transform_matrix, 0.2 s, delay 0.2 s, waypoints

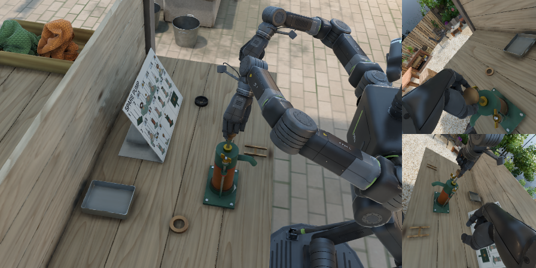R 448 -310 1102, 4 8 -100, 53 84 9, 10, tips 15 29 124, 15 64 126, 7 44 74, -9 40 66, -21 39 59. L 494 -2 1075, 0 0 -100, -29 -96 0, 24, tips 15 -20 125, 15 -74 126, 6 -44 74, -10 -40 66, -22 -39 60. Base. Camera 492 947 2000, 7 -70 -71, -99 -16 6
right matrix: -0.848 0.529 0.042 0.448 0.530 0.844 0.078 -0.310 0.006 0.088 -0.996 1.102; gripper: 0.010; thumb: 0.015 0.029 0.124; index: 0.015 0.064 0.126; middle: 0.007 0.044 0.074; ring: -0.009 0.040 0.066; little: -0.021 0.039 0.059
left matrix: 0.957 -0.290 -0.002 0.494 -0.290 -0.957 0.001 -0.002 -0.002 0.000 -1.000 1.075; gripper: 0.024; thumb: 0.015 -0.020 0.125; index: 0.015 -0.074 0.126; middle: 0.006 -0.044 0.074; ring: -0.010 -0.040 0.066; little: -0.022 -0.039 0.060
base: 0.000 0.000 0.000

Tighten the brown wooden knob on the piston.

right matrix: -0.848 0.528 0.042 0.448 0.530 0.844 0.078 -0.310 0.006 0.089 -0.996 1.102; thumb: 0.015 0.030 0.125; index: 0.014 0.064 0.126; ring: -0.010 0.040 0.066
left matrix: 0.918 -0.397 -0.003 0.494 -0.397 -0.918 0.002 -0.003 -0.003 -0.001 -1.000 1.074; gripper: 0.009; thumb: 0.016 -0.030 0.123; index: 0.017 -0.063 0.124; middle: 0.006 -0.044 0.072; ring: -0.010 -0.040 0.064; little: -0.021 -0.040 0.058
